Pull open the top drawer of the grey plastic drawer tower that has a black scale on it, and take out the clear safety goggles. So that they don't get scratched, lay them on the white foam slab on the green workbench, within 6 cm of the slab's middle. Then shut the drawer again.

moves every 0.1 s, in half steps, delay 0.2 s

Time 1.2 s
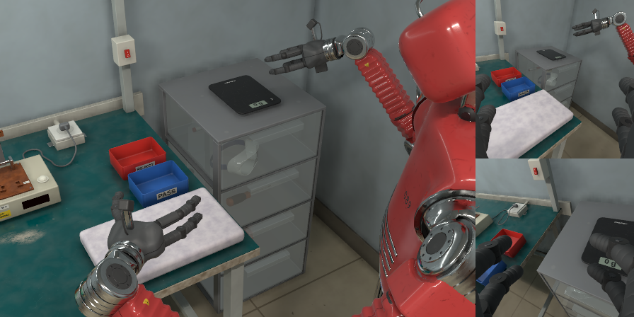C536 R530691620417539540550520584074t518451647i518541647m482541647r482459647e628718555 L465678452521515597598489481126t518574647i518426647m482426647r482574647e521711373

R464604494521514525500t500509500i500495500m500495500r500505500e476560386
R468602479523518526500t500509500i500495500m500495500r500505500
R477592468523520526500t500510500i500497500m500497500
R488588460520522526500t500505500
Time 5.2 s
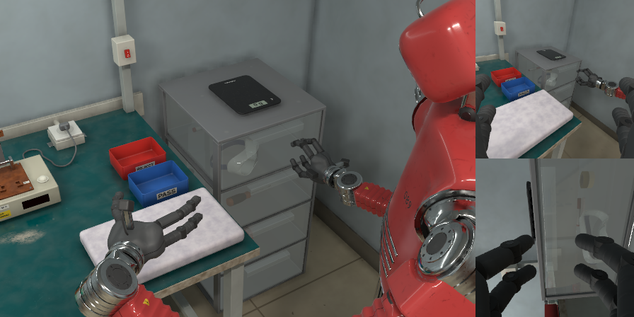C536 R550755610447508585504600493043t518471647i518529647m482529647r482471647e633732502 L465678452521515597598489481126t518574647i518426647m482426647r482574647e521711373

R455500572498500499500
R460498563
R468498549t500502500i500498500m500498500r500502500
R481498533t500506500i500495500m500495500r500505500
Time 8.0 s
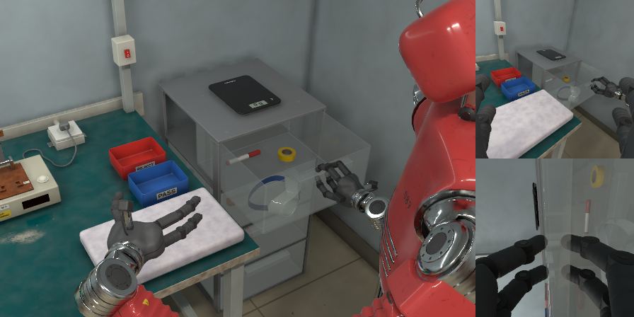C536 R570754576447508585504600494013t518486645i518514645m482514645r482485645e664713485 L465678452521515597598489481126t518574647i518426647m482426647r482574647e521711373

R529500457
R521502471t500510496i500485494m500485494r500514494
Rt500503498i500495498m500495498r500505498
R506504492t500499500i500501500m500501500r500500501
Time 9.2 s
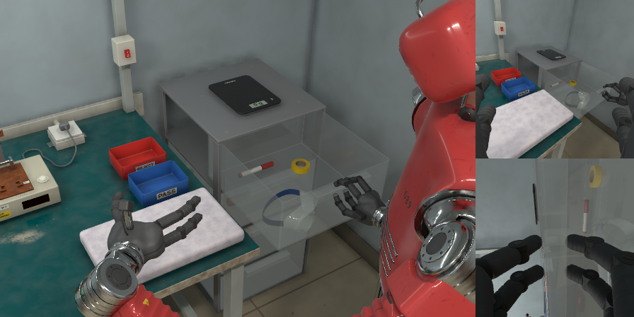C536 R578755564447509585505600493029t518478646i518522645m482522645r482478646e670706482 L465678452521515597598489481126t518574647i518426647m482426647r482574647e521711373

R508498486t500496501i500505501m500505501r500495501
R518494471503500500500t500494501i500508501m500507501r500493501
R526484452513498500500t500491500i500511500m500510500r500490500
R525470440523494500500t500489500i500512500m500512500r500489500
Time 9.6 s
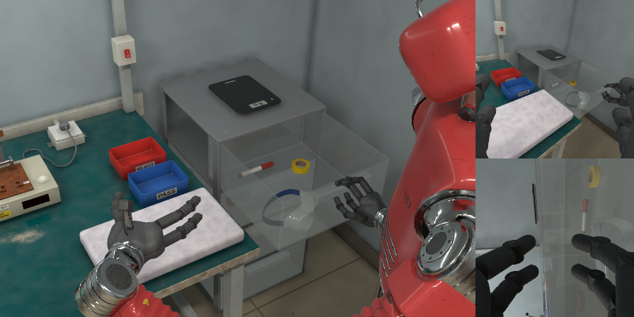C536 R580755560447508585505600493041t518472647i518528646m482528646r482472647e672703481 L465678452521515597598489481126t518574647i518426647m482426647r482574647e521711373

R515452446534488499500t500490500i500510500m500510500r500490500
R498436460543484501500t500494500
R482430478546482501500
R470430496547480499500
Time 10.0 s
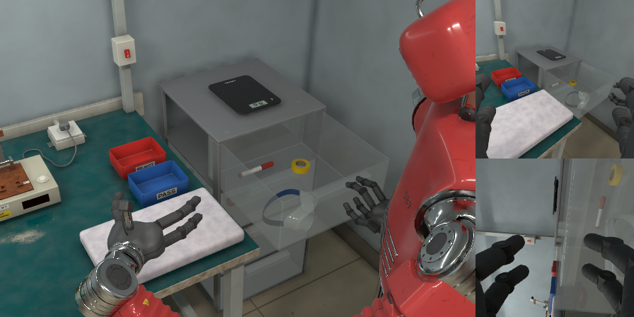C536 R582745549441489580505598517064t518460647i518540647m482539647r482460647e677698483 L465678452521515597598489481126t518574647i518426647m482426647r482574647e521711373

R453428514547480496500
R441436529543484491500e490526548
R429444543541490484500
R421454557537494479500e477536567
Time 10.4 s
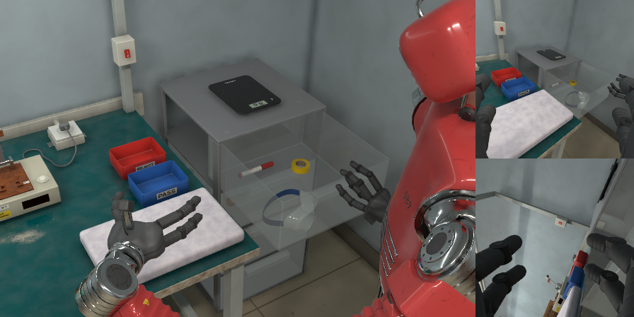C536 R573730551430468564504587549066t518459647i518541647m482540647r482459647e677701494 L466678452521515597598489481126t518574647i518426647m482426647r482574647e521711373

R419468566528496474500e474536571
R417480572522498469500
R419492576516502464500
R425508578510502462500
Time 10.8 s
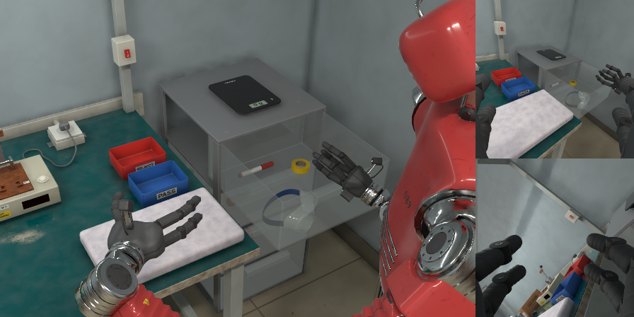C536 R555723564422468554517571568066t518459647i518541647m482540647r482459647e671709506 L466678452521515597598489481126t518574647i518426647m482426647r482574647e521711373

R435526578500500459500
R443542577491500457500
R458558569481500457500
R472568560473500458500
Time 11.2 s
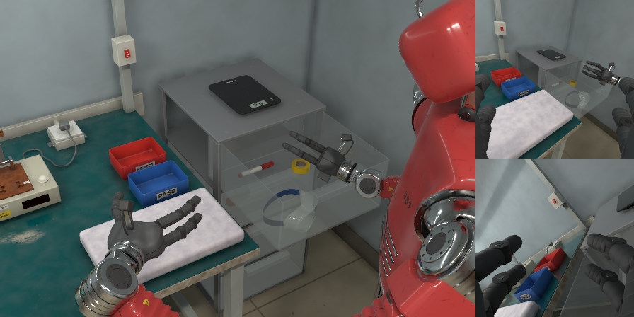C536 R540729581416491553537561570066t518459647i518541647m482540647r482459647e660719510 L465678452521515597598489481126t518574647i518426647m482426647r482574647e521711373

R487572548467498461500e429540479
R500568536465500464500e441530494
R510562526459502467500e450522501
R516554518458502469500e458516510
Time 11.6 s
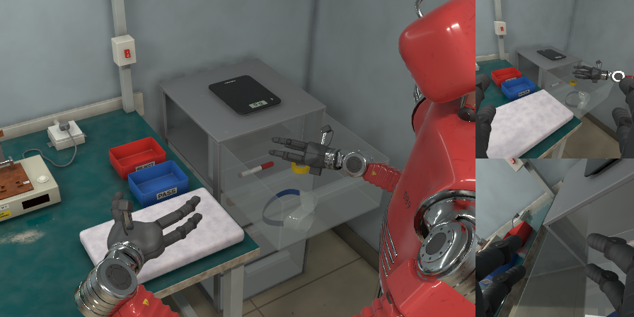C536 R536745592418526550554562557066t518459647i518541647m482540647r482459647e645727508 L465678452521515597598489481126t518574647i518426647m482426647r482574647e521711373

R524544512458504472500e469512519
R531534507458506472500e486504530
R535524498458508472500e499498543
R537514492458508472500e502494545
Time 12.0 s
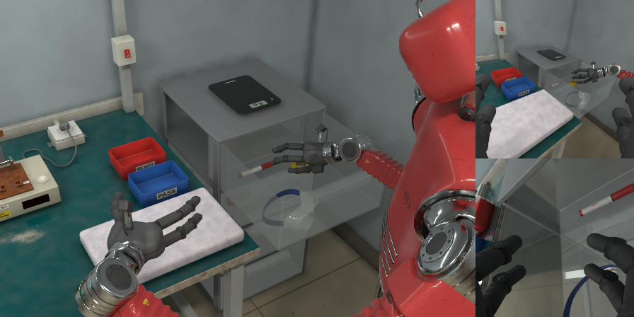C536 R541756595428557539569564535066t518459647i518541647m482540647r482459647e639730512 L465679452521515597598489481126t518574647i518426647m482426647r482574647e521711373

R541506487460508473500e498494544
R541498484460506470500e495492547
R542498477461506469500e494492552
R538498474461506469500e494492552
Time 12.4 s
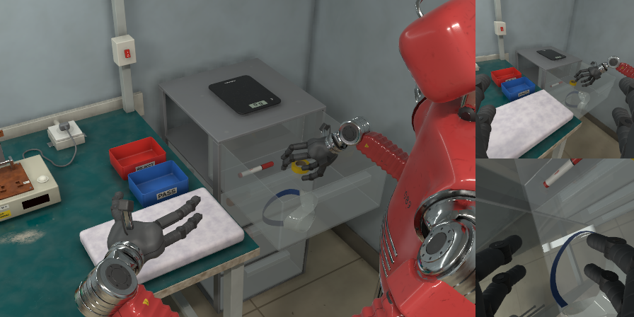C536 R550759592443579523582555512066t518459647i518541647m482540647r482459647e639728521 L465678452521515597598489481126t518574647i518426647m482426647r482574647e521711373

R534504476461504472500e488492550
R528510481466502475500
R517514488475502483500
R509510492483502489500
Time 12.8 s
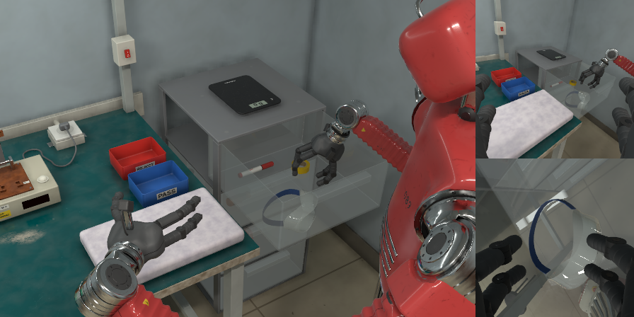C536 R558760586462592501592538496066t518459647i518541647m482540647r482459647e638727531 L465678452521515597598489481126t518574647i518426647m482426647r482574647e521711373

R505504497491500495500
hold
R500498500
hold
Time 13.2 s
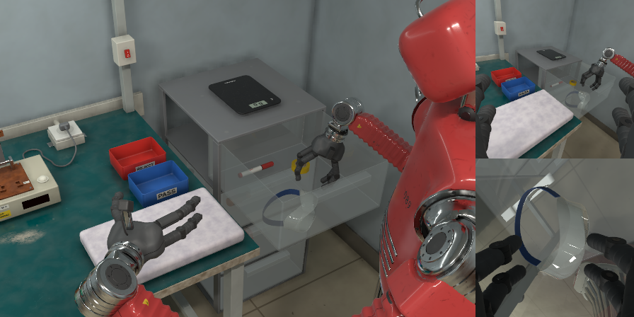C536 R559762585466594494594533492066t518459647i518541647m482540647r482459647e636726533 L465678452521515597598489481126t518574647i518426647m482426647r482574647e521711373

hold
R500512500
R499528502
R499552502
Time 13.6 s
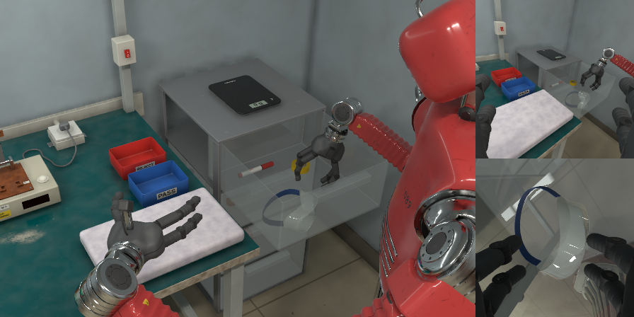C536 R559763585466594494594533492066t518459647i518541647m482540647r482459647e636726533 L465678452521515597598489481126t518574647i518426647m482426647r482574647e521711373

R497570500t500502500i500498500m500498500r500502500e492510481
R498572499t500505500i500495500m500495500r500505500e489510478
R498564499e490508484
R500542500t500505500i500495500m500495500r500505500
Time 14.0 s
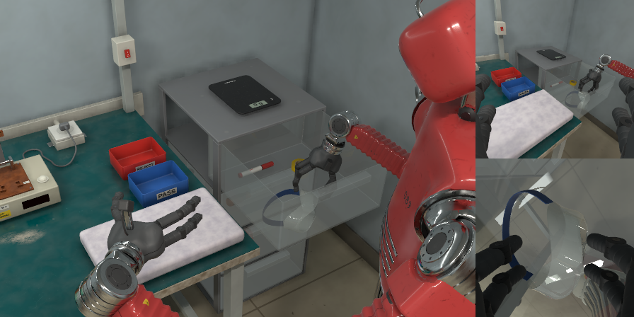C536 R558777585466594493594533492063t518461647i518539647m482539647r482460647e635728530 L465678452521515597598489481126t518574647i518426647m482426647r482574647e521711373

R500524500t500505500i500495500m500495500r500505500
R500508500t500505500i500495500m500495500r500505500
Rt500505500i500495500m500495500r500505500
Rt500505500i500495500m500495500r500506500
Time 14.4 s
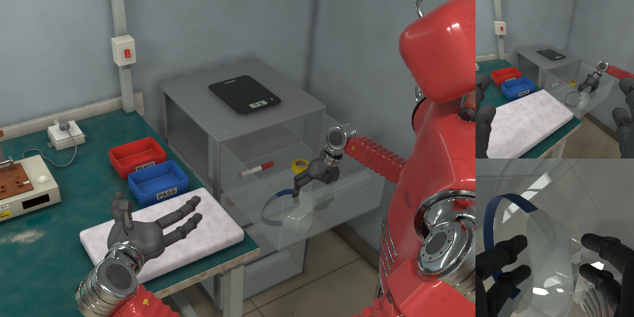C536 R558784585466594494594533492051t518467647i518534647m482534647r482466647e634729529 L465678452521515597598489481126t518574647i518426647m482426647r482574647e521711373

Rt500502500i500495500m500499500r500506500
Rt500500499i500495500r500506500
R500498500500502500500t500499500i500495500r500502500
R502496501t500503499i500497499m500496499r500504499
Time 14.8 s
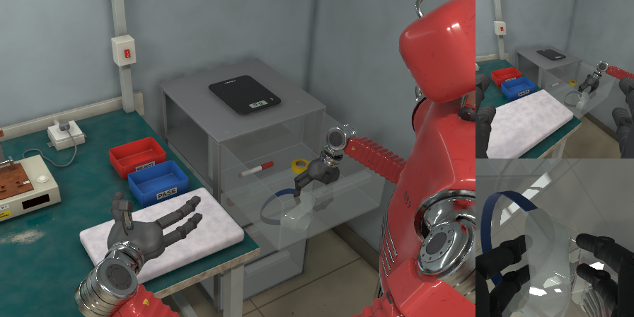C536 R558784585466594494594533492043t518470647i518529647m482532647r482471647e634729529 L465678452521515597598489481126t518574647i518426647m482426647r482574647e521711373

R500488503t500510498i500490497m500488497r500512496
R499474507t500515496i500482494m500480495r500520493
R498450512t500515496i500479493m500478494r500522493
R496430517r500520494e497494526
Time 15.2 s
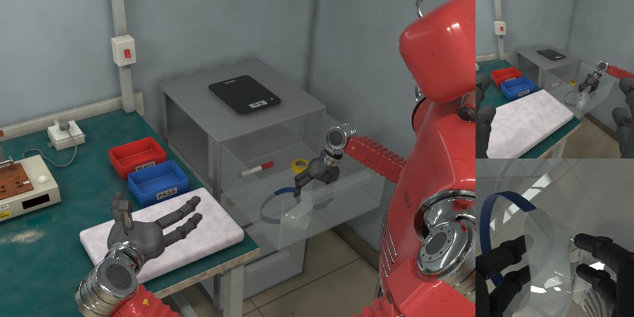C536 R558781586466594494594533492040t518472646i518527646m482531646r482474646e634728530 L465678452521515597598489481126t518574647i518426647m482426647r482574647e521711373

R494410523m500478494e491490537
R493398525i500479493
R496392527e507468567
R494394526e519454582
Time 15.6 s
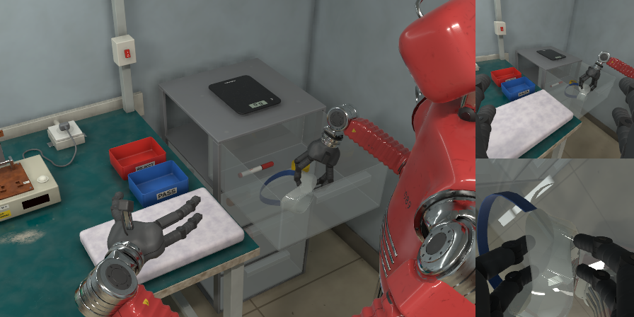C536 R557763591466594494594533492038t518473646i518527646m482531646r482474646e634726537 L465678452521515597598489481126t518574647i518426647m482426647r482574647e521711373

R495390529e527436594
R495394529e531424596
R494398526e522422587
R494406523e515426574
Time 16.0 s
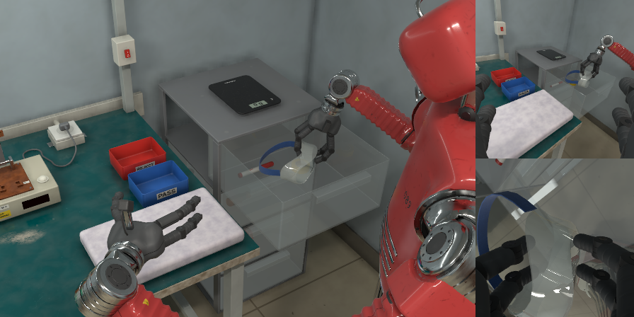C536 R556741597466594494594533492038t518473646i518527646m482531646r482474646e639713556 L465679452521515597598489481126t518574647i518426647m482426647r482574647e521711373

R495426516e506446551
R497454510
R501478506
hold
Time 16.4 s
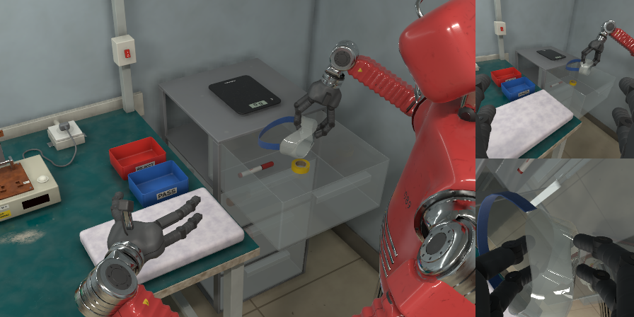C536 R554726600466594494594533492038t518473646i518527646m482531646r482474646e641702568 L465678452521515597598489481126t518574647i518426647m482426647r482574647e521711373

hold
R500498500
R498498499
R490496490500498500500
R478496480500496500500
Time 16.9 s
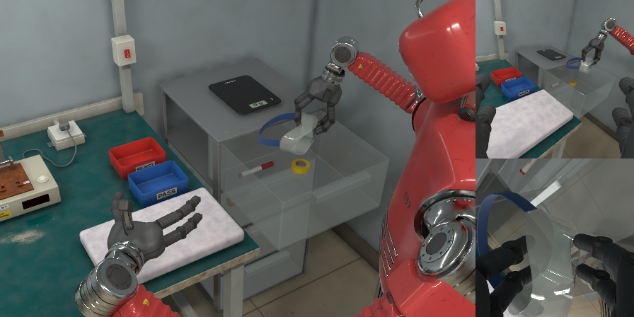C536 R554725601466594494594533492038t518473646i518527646m482531646r482474646e640701568 L465678452521515597598489481126t518574647i518426647m482426647r482574647e521711373

R458496463500492500500
R438498446500490500500
R427496434500488500500
R423496430499488502500
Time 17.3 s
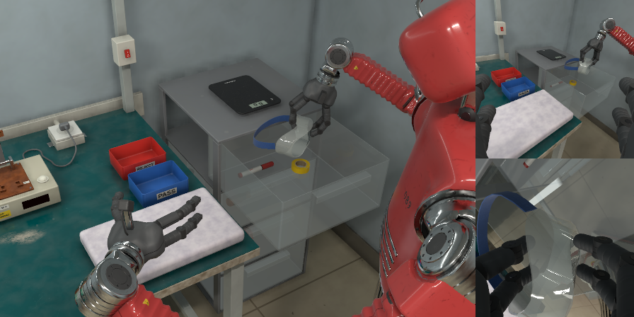C536 R547725595467594493594533496038t518473646i518527646m482531646r482474646e636700571 L465678452521515597598489481126t518574647i518426647m482426647r482574647e521711373

R423496433499488502500e441498519
R421496429499488502500e431502516
R419494428499488502500e425502514
R419494428499488502500e418506506
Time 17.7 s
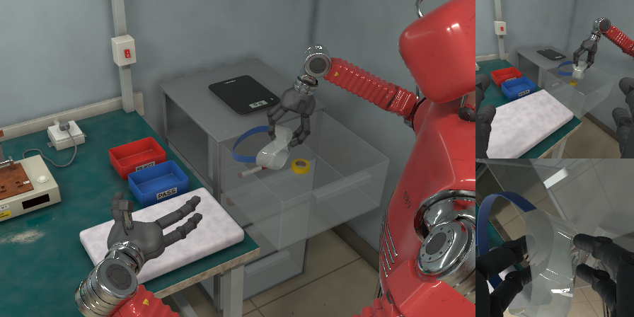C536 R531725580468594490595532504038t518473646i518527646m482531646r482474646e623699576 L465678452520515597598489481126t518574647i518426647m482426647r482574647e521711373

R421494432500488503500e416512497
R421496429500486503500e410518487
R421496429499486502500e409518479
R423496430499488502500e409516473
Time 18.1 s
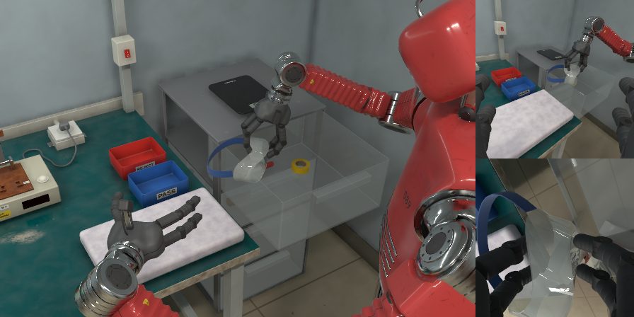C536 R513725565469594487594532513038t518473646i518527646m482531646r482474646e604701576 L465678452520515597598489481126t518574647i518426647m482426647r482574647e521711373

R421496429499488502500e408514467
R421496429499488502500e410512462
R421494432499488502500e414506460
R424496432499488502500e417502457
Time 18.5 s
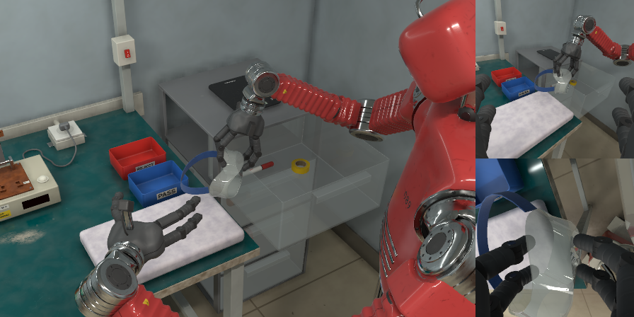C536 R496725550471594484592532522038t518473646i518527646m482531646r482474646e584704569 L465679452520515597598489481126t518574647i518426647m482426647r482574647e521711373

R421496429499488502500
R423496430500488503500
R429502435500488503500
R443510447499490502500
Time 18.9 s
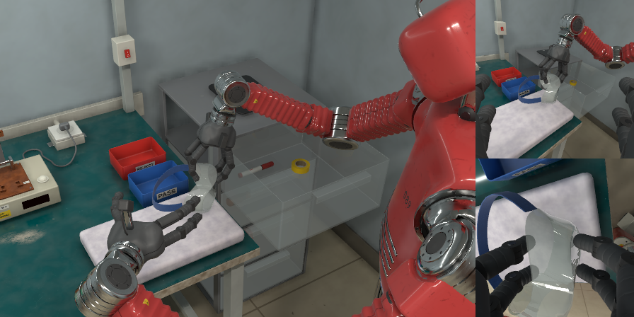C536 R478725535472594481590532530038t518473646i518527646m482531646r482474646e565703560 L465679452520515597598489481126t518574647i518426647m482426647r482574647e521711373

R460526463499494502500
R478540480
R492544491
R500540497e510520488
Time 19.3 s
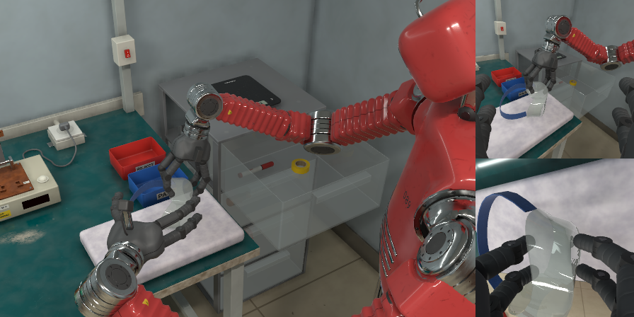C536 R467729525473594479588533536038t518473646i518527646m482531646r482474646e558703553 L465679452521515597598489481126t518574647i518426647m482426647r482574647e521711373

R503528500
R503516500
R502506501502500501500r500518495
hold
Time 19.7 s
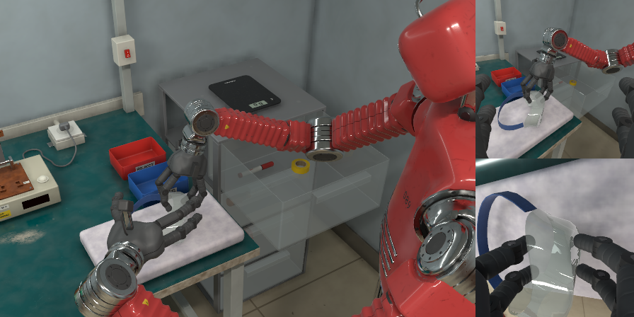C536 R466737524473594479587533535038t518473646i518527646m482531646r482474646e559706551 L465679452521515597598489481126t518574647i518426647m482426647r482574647e521711373

hold
Rt500510498i500484496m500483496r500514497
R503498500t500503499i500495499m500494499r500505499
Rt500499500i500501500m500501500r500500499
Rr500500499
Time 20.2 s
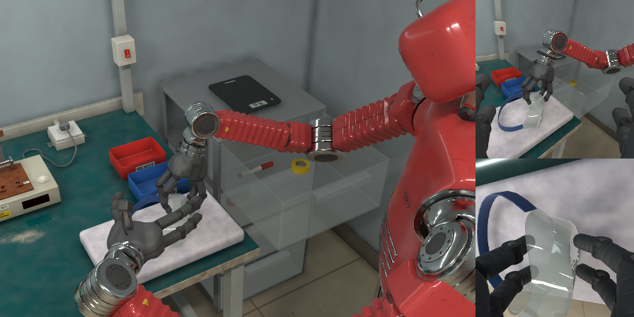C536 R466738524473594480587533536040t518472646i518527646m482531646r482473647e559706551 L465679452521515597598489481126t518574647i518426647m482426647r482574647e521711373

Ri500501500m500501500r500500499
R500498500t500499500i500501500m500501500r500499500
Rt500497500i500503500m500503500r500498500
Rt500493500i500508500m500507500r500491500
Rt500491500i500510500m500509500r500487500
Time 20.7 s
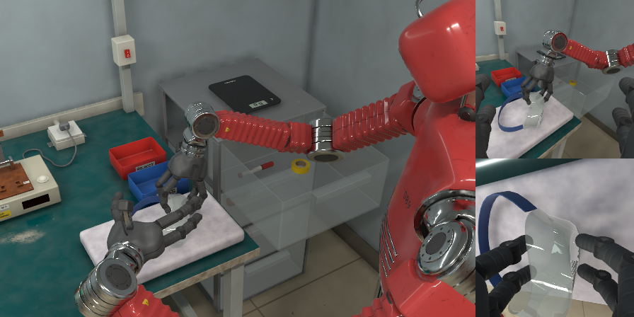C536 R466738524473594479587533536044t518470646i518530646m482533646r482471646e559706551 L465679452521515597598489481126t518574647i518426647m482426647r482574647e521711373

Ri500508500m500506500r500491500
Ri500504500m500502500
R503494500m500499500
R503480500
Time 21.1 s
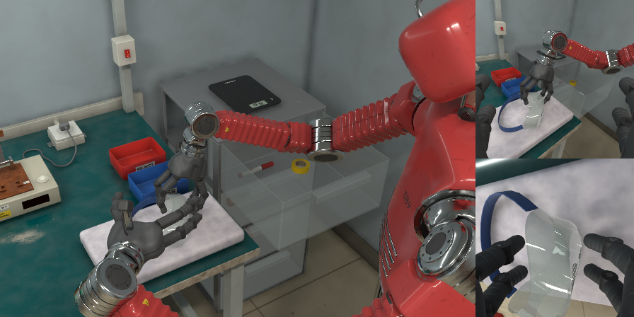C536 R466738524473594479587533536062t518461646i518538646m482540646r482461646e559706551 L465679452521515597598489481126t518574647i518426647m482426647r482574647e521711373

R503458500
R503430500
R512414502497500500500
R537428504492502501500
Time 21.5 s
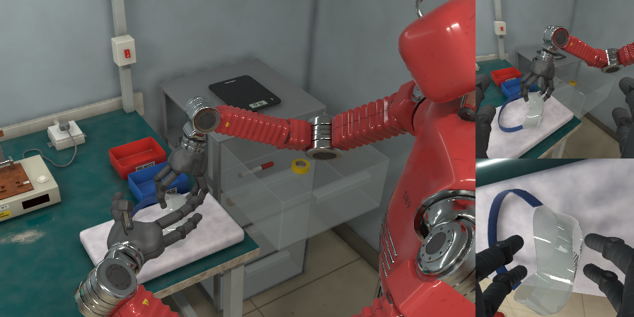C536 R466731524472594480587533536062t518461646i518539646m482539646r482461646e558703553 L465679452521515597598489481126t518574647i518426647m482426647r482574647e521711373

R566456507486504502500e545518523
R592486510480504502500e581540527
R607504511475506503500e606546531
R616512511473508504500e624544530
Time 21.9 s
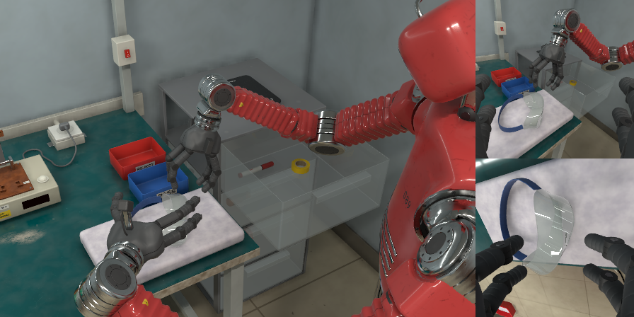C536 R478720525470591472587538530062t518461646i518539646m482539646r482461646e566705558 L465678452521515597598489481126t518574647i518426647m482426647r482574647e521711373

R616514511475508503500e631538523
R612518510478508502500e631528513
R611524512480512502500e637522505
R611528515483514499500e641516493
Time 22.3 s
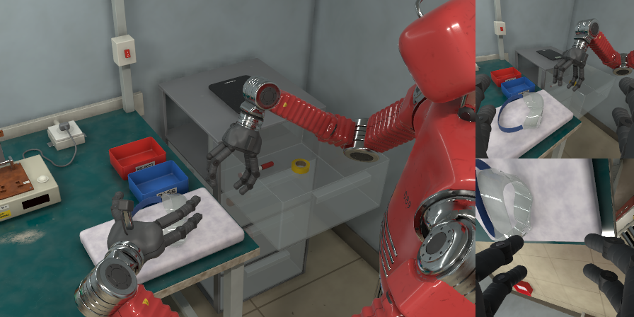C536 R502723527465584458587545517062t518461646i518539646m482539646r482461646e594714563 L465678452521515597598489481126t518574647i518426647m482426647r482574647e521711373

R607530514487516497500e636510481
R605536513493520497500e639506468
R601542514495522496500
R604546517497524495500
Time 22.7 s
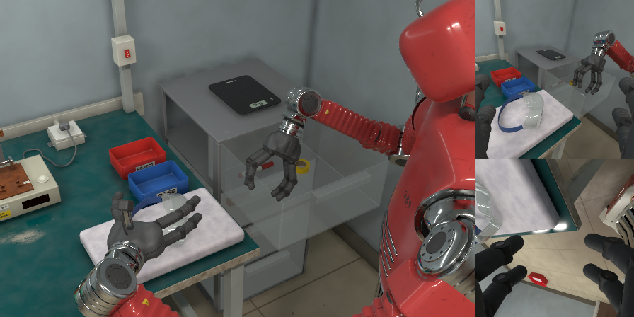C536 R525730530459579455589546501062t518461646i518539646m482539646r482461646e624716559 L465679452521515597598489481126t518574647i518426647m482426647r482574647e521711373

R603546516497526495500
R601548514498526493500
R600548516499524494500e611476409
R603548518499526494500
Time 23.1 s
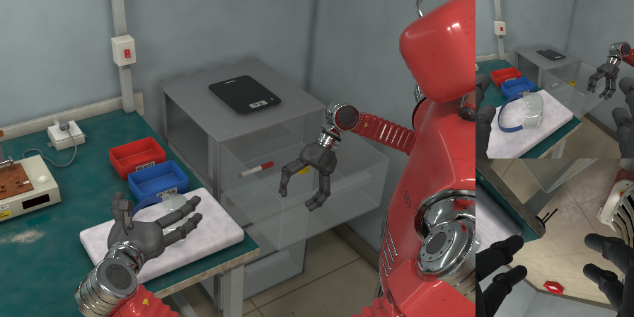C536 R547740533454580461589543483062t518461646i518539646m482539646r482461646e653713544 L465678452521515597598489481126t518574647i518426647m482426647r482574647e521711373

R602546517498526493500
R597546516498524493500
R585542519499522494500
R562532529501518496500
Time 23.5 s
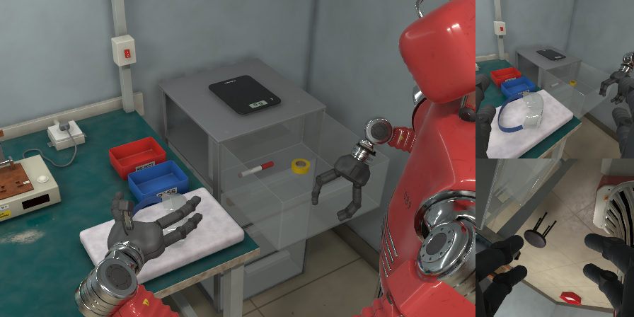C536 R569751537451581469586539466062t518461646i518539646m482539646r482461646e673705523 L466678452521515597598489481126t518574647i518426647m482426647r482574647e521711373

R526520538501512498500
R487510554504508498500
R461504568508506499500
R446502580513506500500
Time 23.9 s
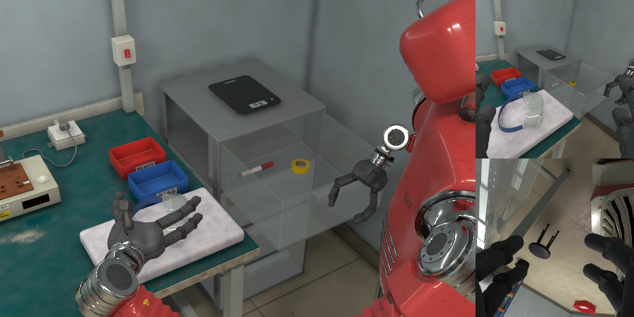C536 R575756546449582475582538458061t518462646i518539646m482539646r482461646e676703519 L466678452521515597598489481126t518574647i518426647m482426647r482574647e521711373

R442504589516508503500
R439504592517508504500
R437504595520510503500t500497501
R436504592520510503500t501496501
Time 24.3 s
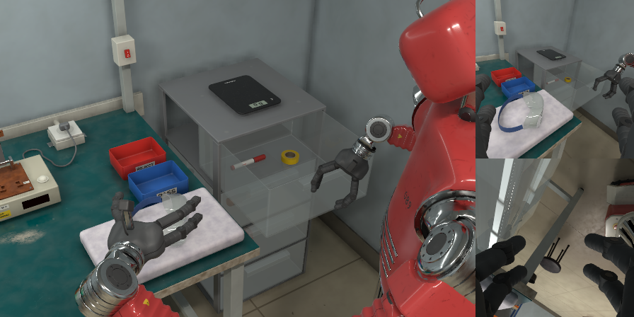C536 R563757564447584486580544458060t518463646i518539646m482539646r482461646e666709532 L466678452521515597598489481126t518574647i518426647m482426647r482574647e521711373

R437502591520510503500t501495501
R438502594520508503500
R438502594520508503500t501494500e435520540
R439504592519510502500t500494500
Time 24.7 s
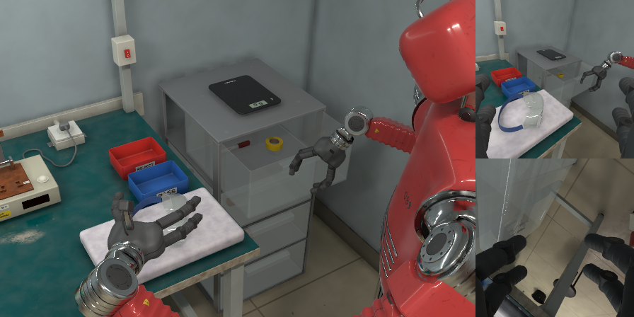C536 R550759584445583502576551460059t519464647i518539646m482539646r482461646e653714542 L465678452520515597598489481126t518574647i518426647m482426647r482574647e521711373

R444502583517508504500t500493500
R451500574516506503500
R457500566512506502500
R465500554509504502500t500494501
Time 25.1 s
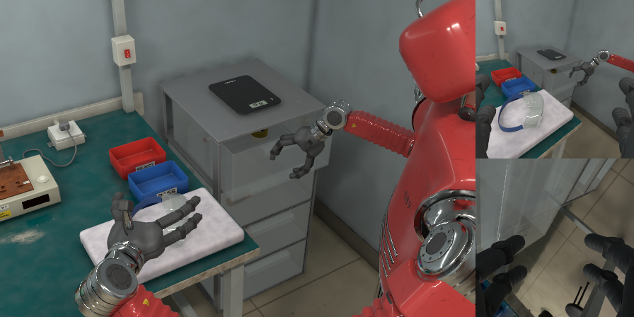C536 R538760603444581515573557463061t518462646i518539646m482539646r482461646e640717551 L465678452520515597598489481126t518574647i518426647m482426647r482574647e521711373

R473498543t500494501
R482498529
R488498518
R495498509
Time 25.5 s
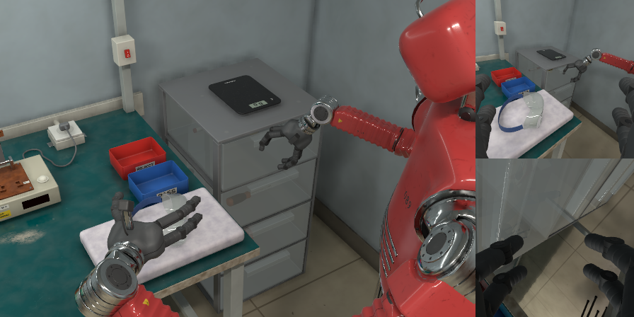C536 R532760613444580519572559464062t518461647i518539646m482539646r482461646e633716556 L465678452521515597598489481126t518574647i518426647m482426647r482574647e521711373

R498498506500502500500
hold
Rt502491500
R500500503t502489500i500502500m500501500
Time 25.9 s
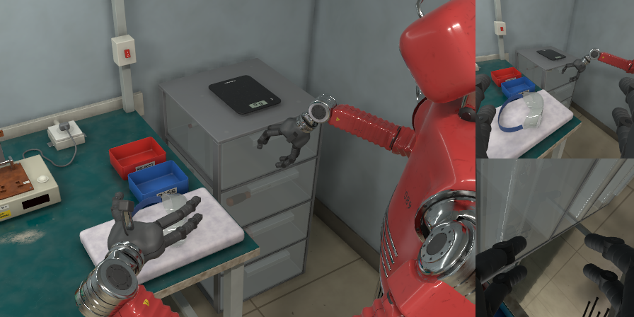C536 R531760614443580520572560464059t517464646i518539646m482539646r482461646e632716556 L465678452521515597598489481126t518574647i518426647m482426647r482574647e521711373

R505496497t502484500i500505500m500504500r500496500
R514488486t502479500i500508500m500508500r500492500
R525476466t502478499i500508500m500508500
R534468448t501483498
